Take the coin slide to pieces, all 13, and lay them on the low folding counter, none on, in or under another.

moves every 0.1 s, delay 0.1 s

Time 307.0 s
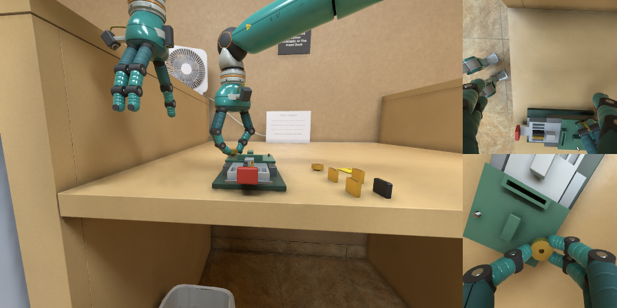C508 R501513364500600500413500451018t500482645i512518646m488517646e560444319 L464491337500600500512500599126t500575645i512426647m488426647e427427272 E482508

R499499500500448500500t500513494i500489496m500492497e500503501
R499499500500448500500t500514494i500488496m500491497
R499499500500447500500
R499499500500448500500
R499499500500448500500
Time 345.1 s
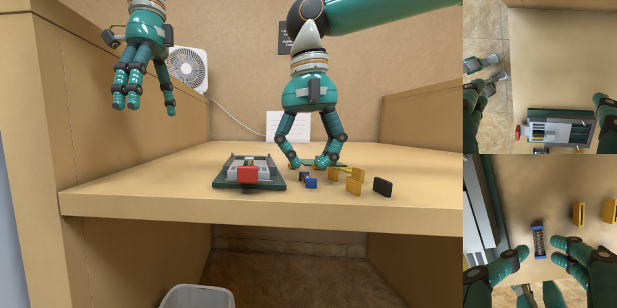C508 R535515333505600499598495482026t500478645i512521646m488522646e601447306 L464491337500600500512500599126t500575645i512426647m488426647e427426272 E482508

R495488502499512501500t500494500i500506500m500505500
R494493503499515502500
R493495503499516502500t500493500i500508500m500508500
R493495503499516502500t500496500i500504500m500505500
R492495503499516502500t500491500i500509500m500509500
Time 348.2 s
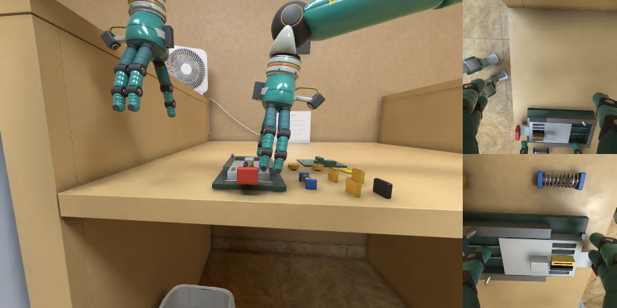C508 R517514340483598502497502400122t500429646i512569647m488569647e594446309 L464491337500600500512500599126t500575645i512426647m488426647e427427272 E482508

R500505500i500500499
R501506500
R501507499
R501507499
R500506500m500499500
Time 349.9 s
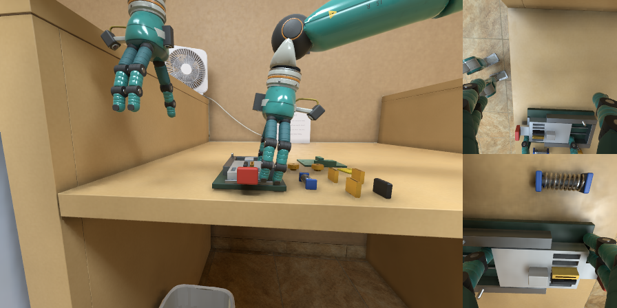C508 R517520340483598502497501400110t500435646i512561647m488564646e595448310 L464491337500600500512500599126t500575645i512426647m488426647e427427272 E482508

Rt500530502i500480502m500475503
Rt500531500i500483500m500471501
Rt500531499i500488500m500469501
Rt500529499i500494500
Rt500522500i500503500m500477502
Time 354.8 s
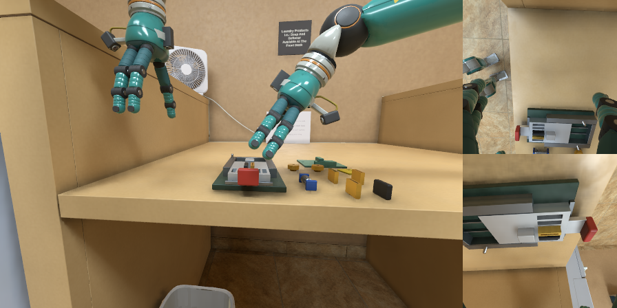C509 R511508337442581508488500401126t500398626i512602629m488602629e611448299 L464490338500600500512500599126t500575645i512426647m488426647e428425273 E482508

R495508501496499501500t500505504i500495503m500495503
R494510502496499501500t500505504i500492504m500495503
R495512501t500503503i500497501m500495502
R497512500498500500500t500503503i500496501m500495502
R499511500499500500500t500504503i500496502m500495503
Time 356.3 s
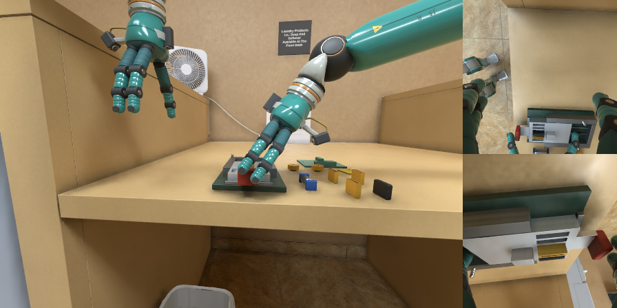C509 R508517337441581502489494401126t500409636i512589637m488589637e608452304 L464490338500600500512500599126t500575645i512426647m488426647e428425273 E482508

R500500500
hold
R500501501
R500502501
R499503500
R499504500
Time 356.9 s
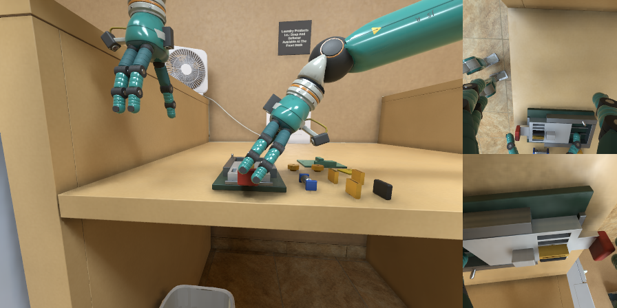C509 R508518338441581502489494401126t500407634i512591635m488591635e608452304 L464490338500600500512500599126t500575645i512426647m488426647e428425273 E482508

R500503500
R501502500
hold
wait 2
R499500500t500504503i500496503m500496503
R499501500t500508506i500491506m500492506
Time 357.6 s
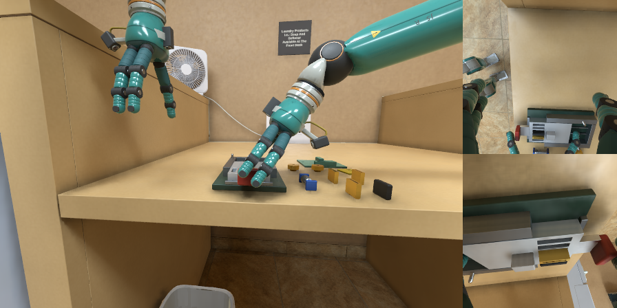C509 R508519338441581502489494401126t500407634i512591635m488591635e607452304 L464490338500600500512500599126t500575645i512426647m488426647e428425273 E482508

Rt500501501i500499501m500499501
Rt500508504i500494503m500494503
Rt500516507i500487506m500487505
Rt500524509i500481508m500481507
Rm500483507
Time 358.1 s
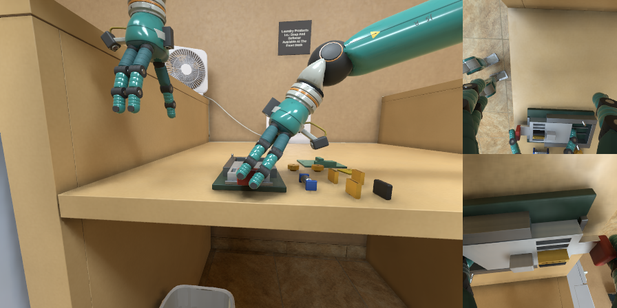C509 R508519337441581502489494401126t500416639i512585639m488585639e607453304 L464490338500600500512500599126t500575645i512426647m488426647e428425273 E482508

Rt500522508i500482507m500482507
hold
hold
Ri500483507
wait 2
R500498501
R500496501
R499492501
R499489500
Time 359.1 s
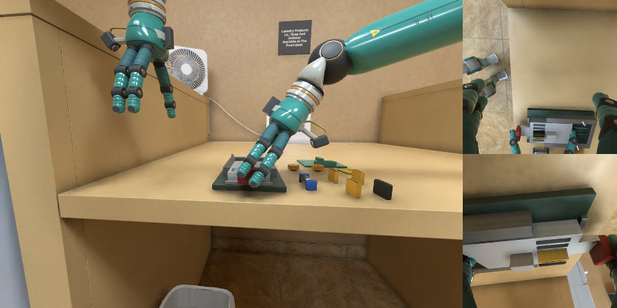C509 R508518338441581501489494401126t500417640i512583640m488583640e607452304 L464490338500600500512500599126t500575645i512426647m488426647e428425273 E482508

R499488500
R499488500
R500487500
R500487500
R500490499
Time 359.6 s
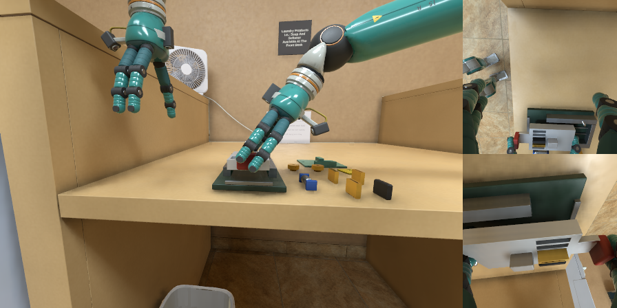C509 R508512338441581502489494401126t500417640i512583640m488583640e608451303 L464490338500600500512500599126t500575645i512426647m488426647e428425273 E482508

R501492500
R501493500m500481508
R500494500
hold
hold
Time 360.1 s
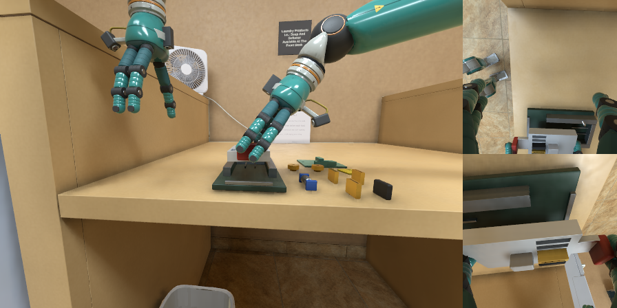C509 R508509338441581502489494401126t500417640i512583640m488583640e608450303 L464490338500600500512500599126t500575645i512426647m488426647e428425273 E482508

hold
E491501
E468502
E437504
E412506
E406507
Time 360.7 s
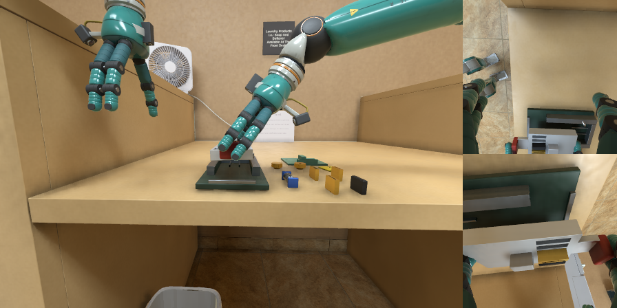C509 R500509338441581497496494400126t500417640i512583640m488583640e603450310 L457490335500600500505500600126t500575645i512426647m488426647e425425268 E475509

E423505
hold
hold
hold
hold
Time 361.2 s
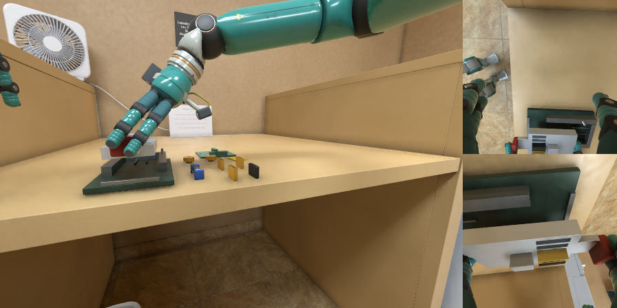C510 R457509330446581475534494406126t500417640i512583640m488583640e563449343 L418490310500600500467500594126t500575645i512426647m488426647e414425236 E455510

hold
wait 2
R506496503501500498500
R513493507502500495500
R520489511503500492500
R525487513504500490500
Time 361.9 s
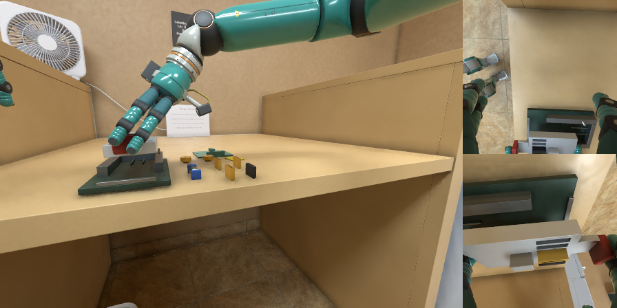C510 R459508331450583475535494407126t500417640i512583640m488583640e563449343 L417490309501600500465500594126t500575645i512426647m488426647e414425235 E454510

R526487514505500489500
R526489514505500489500e506492495
R525492513505500488500
R524495513505500487500
R523497512505500487500
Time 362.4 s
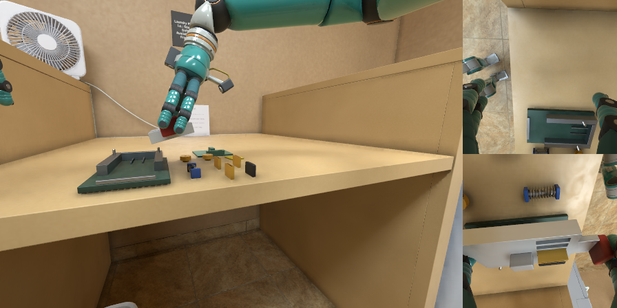C510 R473502338467593483534494406126t500417640i512583640m488583640e567445341 L417490309501600500465500594126t500575645i512426647m488426647e414425235 E454510

R522499511505500486500
R522500512505500486500
R522500511505500486500
R523500511505500487500
R523500511505500487500
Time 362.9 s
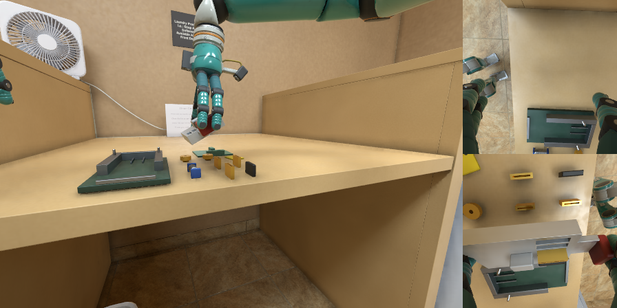C510 R486502345491599491532494405126t500417640i512583640m488583640e565443341 L417489309501600500465500594126t500575645i512426647m488426647e414424235 E454510

R523500511505500486500
R522500510505500486500e495496500
R521500511505500487500
R522499511505499487500
R523500511505500486500
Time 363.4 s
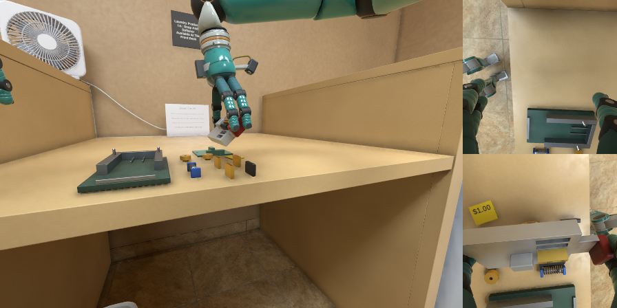C510 R499502351516599500531495405126t500417640i512583640m488583640e564442341 L417489309501600500465500594126t500575645i512426647m488426647e414424235 E454510

R523500511506500486500
R522501511506500487500
R522501511505500487500
R522500511505500486500
R522499511505500486500
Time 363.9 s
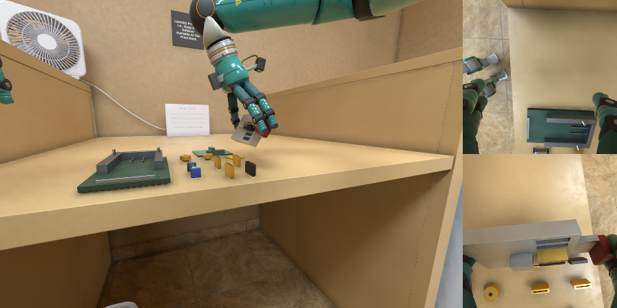C510 R512503357539591509530496405126t500417640i512583640m488583640e562443342 L417489309500600500465500594126t500575645i512426647m488426647e414424235 E454510

R523501511505500487500
R523502511505500487500e499500500
R525504512505500488500
R526505513504500489500
R528507514504500490500
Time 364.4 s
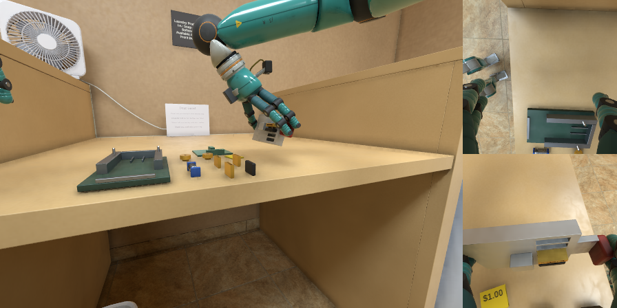C510 R525504364560578516529498404126t500417640i512583640m488583640e562444342 L417489309501600500465500594126t500575645i512426647m488426647e414424235 E454510

R529508514504500490500e507502499
R529508514504500490500
R526508514504500491500
R520511511503500493500
R512512507502499495500
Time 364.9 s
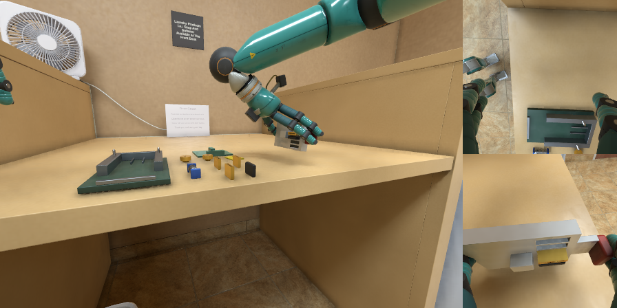C510 R541509372574565521528499404126t500417640i512583640m488583640e566447342 L417489309501600500465500594126t500575645i512426647m488426647e414425235 E454510

R506512502
R502510500
R500506499
hold
hold
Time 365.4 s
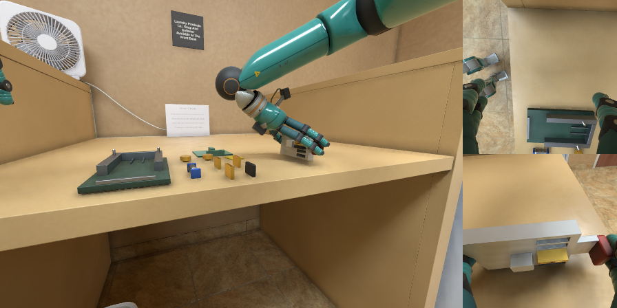C510 R545515374576561522529499404126t500417640i512583640m488583640e566449342 L417489309500600500465500594126t500575645i512426647m488426647e414424235 E454510

hold
R499500500
R499501500
R500502500
R500502500e497497500
hold
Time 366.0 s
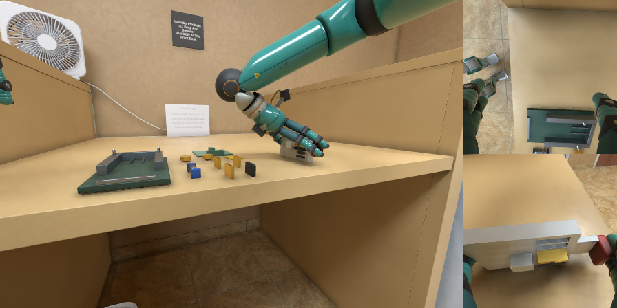C510 R545516374576561522529499404126t500417640i512583640m488583640e566449342 L417489309500600500465500594126t500575645i512426647m488426647e414424235 E454510

R499500499
hold
R500500500
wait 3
R500500500
Rt500519507i500486506m500482507
Rt500517507i500487506m500483507
R500501500t500509504i500494503m500492504
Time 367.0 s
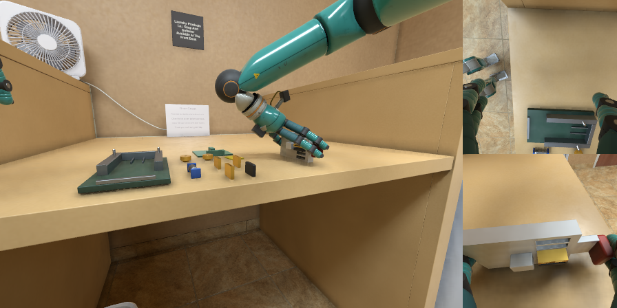C510 R544516374576561522529499404126t500417640i512583640m488583640e565448342 L417489309500600500465500594126t500575645i512426647m488426647e414424235 E454510

Rt500501500i500499500m500500501
Rt500499499i500501499m500501499
Rt500499499i500501499m500501499
Rt500499499i500501499m500501499
Rt500498498i500502498m500502498
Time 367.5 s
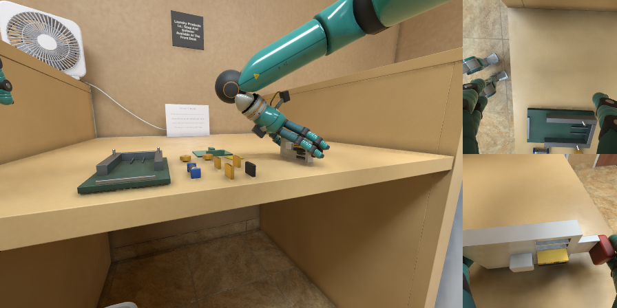C510 R544516374576561522529499404126t500415638i512586638m488586639e565448343 L417489309500600500465500594126t500575645i512426647m488426647e414424235 E454510

Rt500490492i500511494m500509494
Rt500490493i500512494m500508495
Ri500507496
Rt500497499i500501500
Rm500502499
hold
Ri500499500
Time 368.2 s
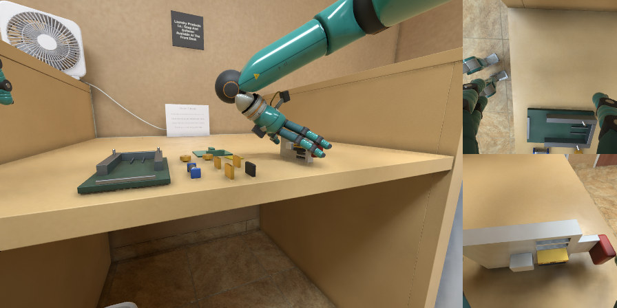C510 R544516374576561523529499404126t500404631i512595633m488595633e565448343 L417489309500600500465500594126t500575645i512426647m488426647e414424235 E454510

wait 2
R500499500499500503500t500497497i500504498m500503498
R500499500498500507500t500496496i500505497m500504497
R501498500497500512500t500494495i500506496m500506496
R502498501496501515500i500504497
R501498501495501516500
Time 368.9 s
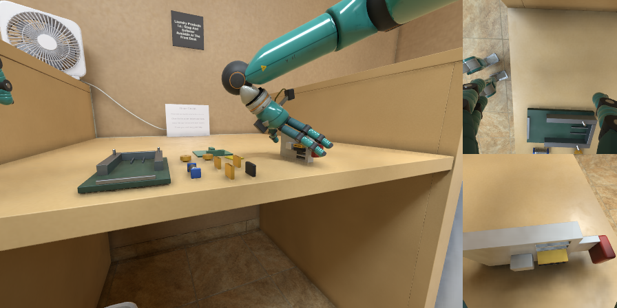C510 R544516374568571520529500404126t500399627i512600630m488600630e570448341 L417489309501600500465500594126t500575645i512426647m488426647e414424235 E454510

R501498501495500516500
R501497500495500516500
R502498500495500516500
R502498500495500516500
R502498501495500516500
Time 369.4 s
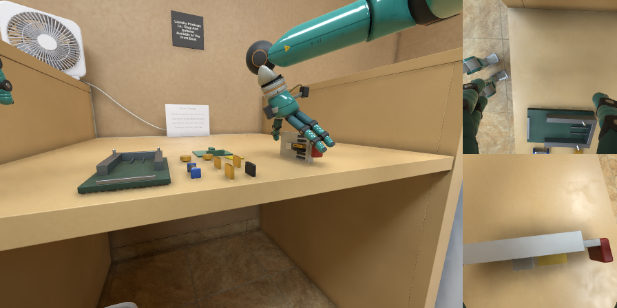C510 R544515374544589512529499404126t500398626i512601629m488601629e583448334 L417489309501600500465500594126t500575645i512426647m488426647e414424235 E454510

R501498501495500516500
R501499500496500516500
R501499500496500516500
R502498501495500516500
R502499501495500516500
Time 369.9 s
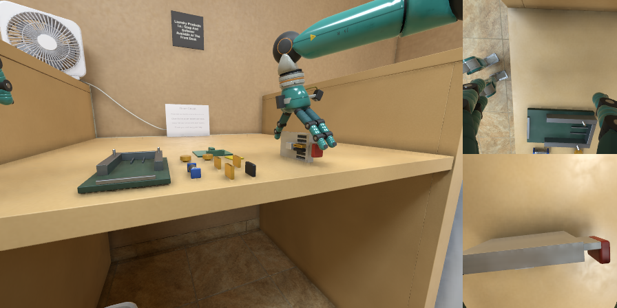C510 R544515374515599504529500404126t500398626i512601629m488601629e594450327 L417489309501600500465500594126t500575645i512426647m488426647e414424235 E454510

R502500500495500516500
R502501500495500516500e514509489
R501501501495501516500
R501501501495500517500
R502502500495500516500
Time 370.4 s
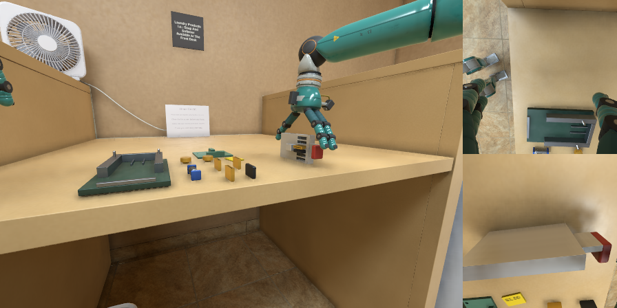C510 R544515374485599495529500404126t500398626i512601629m488601629e601454321 L417490309500600500465500594126t500575645i512426647m488426647e414425235 E454510

R502501500496500516500
R501501501496500516500
R501502501495500516500
R501502500495500516500
R502502500495501516500
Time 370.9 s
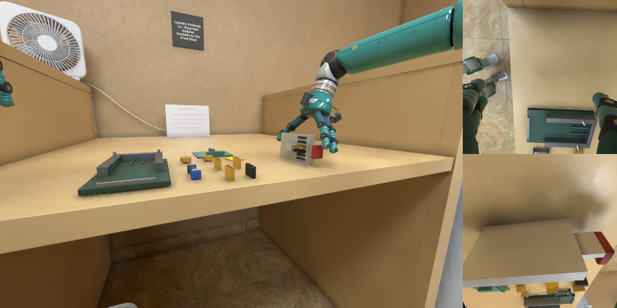C510 R544516374456589487529500404126t500398626i512601629m488601629e605458317 L417490309500600500465500594126t500575645i512426647m488426647e414425235 E454510

R501501500495501516500t500503503i500497502m500497502e503512497
R501502500495500516500t500505503i500496503m500496503
R501502500496500516500t500503501i500498501m500498501
R501501501496500514500t500501500e499500501
R501502500496500511500t500503503i500496502m500496502e497495504
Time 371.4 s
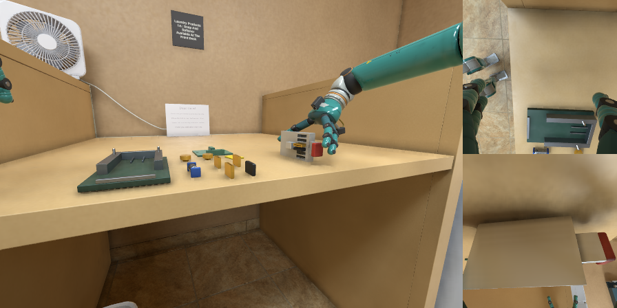C510 R544515374432571480528500404126t500402628i512598631m488598631e607462315 L417489309500600500465500594126t500575645i512426647m488426647e414424235 E454510

R500501500498500508500t500504504i500497503m500497503
R500501500499500506500t500502502i500498501m500498501
R501501500499500503500t500504503i500495503m500495503
Rt500511506i500489506m500489506
Rt500502501i500499500m500499500
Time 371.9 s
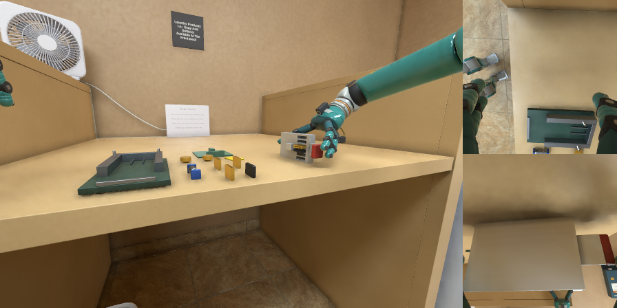C510 R544516374425562478529500404126t500406632i512593635m488593635e606463316 L417490309500600500465500594126t500575645i512426647m488426647e414425235 E454510

Rt500496497i500504497m500504497
Rt500497500i500502499m500502499
Rt500500501i500496503m500496503
R501500499t500501501i500497502m500497502
Rt500501501
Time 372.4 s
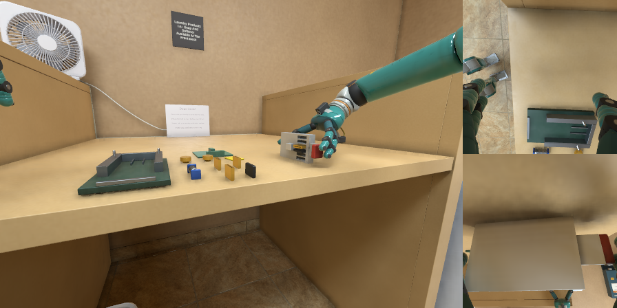C510 R544516374425562478529500404126t500408634i512590637m488590636e606463316 L417490309500600500465500594126t500575645i512426647m488426647e414425235 E454510

Rt500509505i500493503m500493503
Rt500503502i500498502m500498502
Rt500505502i500496502m500496502
Rt500512506i500490505m500490505
Rt500520509i500484507m500484507
